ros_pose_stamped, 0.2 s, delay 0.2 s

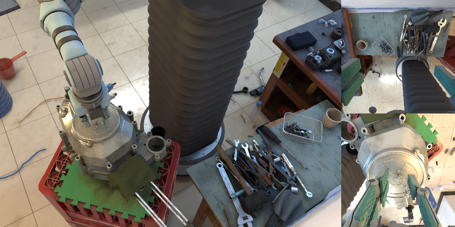R 264 -526 1053, -17 1 -98, -7 -100 0, 35. L 552 212 1130, 0 0 -100, 0 -100 0, 120. Camera 731 -604 1740, -46 32 -83, 51 86 5
right_pose: {position: {x: 0.2639, y: -0.5255, z: 1.0527}, orientation: {x: -0.996, y: 0.033, z: 0.088, w: 0.004}}
right_gripper: {position: 0.0352}
left_pose: {position: {x: 0.5520, y: 0.2118, z: 1.1303}, orientation: {x: -1.000, y: 0.000, z: 0.000, w: 0.000}}
left_gripper: {position: 0.1200}

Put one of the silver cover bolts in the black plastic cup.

right_pose: {position: {x: 0.2635, y: -0.5263, z: 1.0475}, orientation: {x: -0.996, y: 0.033, z: 0.088, w: 0.003}}
right_gripper: {position: 0.0083}
left_pose: {position: {x: 0.5520, y: 0.2120, z: 1.1304}, orientation: {x: -1.000, y: 0.000, z: 0.000, w: 0.000}}
